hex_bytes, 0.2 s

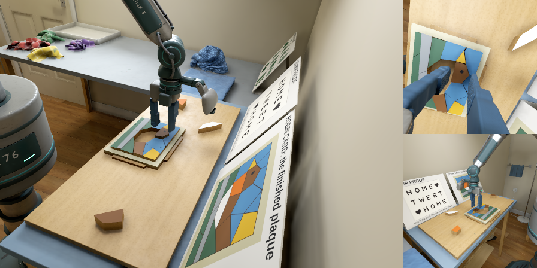R -61 476 699, 0 100 0, 95 0 -33, 40. Camera 554, 5 58 81, 100 -9 0

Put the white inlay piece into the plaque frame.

7FD8037F38008008008D8
